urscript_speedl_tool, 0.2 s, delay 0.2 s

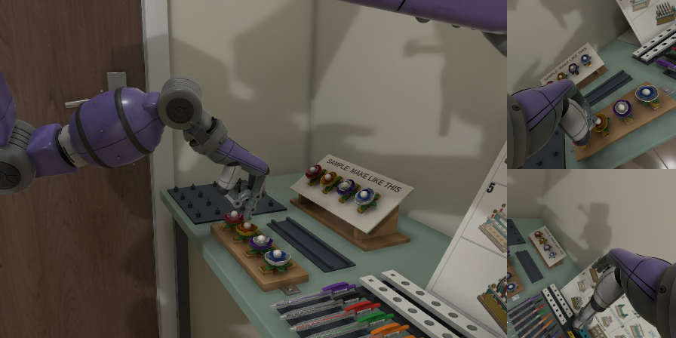R 192 -33 467, 0 100 0, 65 0 76, 96, tips 15 -12 123, 21 106 124, 4 106 125, -13 107 122. L -9 281 718, 0 100 0, -91 0 -41, 0, tips 21 -44 81, 17 -48 124, 6 -44 74, -10 -40 66. Base. Camera 339, 0 27 96, 100 -1 0

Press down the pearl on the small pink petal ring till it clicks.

speedl(in_tool([0.000, 0.000, 0.000, 0.00, 0.00, 0.00]), a=5) # right
rq_move(0) # right
set_thumb([0.000, 0.000, 0.000]) # right
set_index([0.000, 0.000, 0.000]) # right
set_middle([0.000, 0.000, 0.000]) # right
set_ring([0.000, 0.000, 0.000]) # right
speedl(in_tool([-0.001, 0.000, 0.010, 0.00, 0.00, 0.00]), a=5) # left
rq_move(255) # left
set_thumb([0.000, 0.000, 0.000]) # left
set_index([0.000, -0.006, 0.000]) # left
set_middle([0.000, 0.000, 0.000]) # left
set_ring([0.000, 0.000, 0.000]) # left
set_base([0.000, 0.000, 0.00])
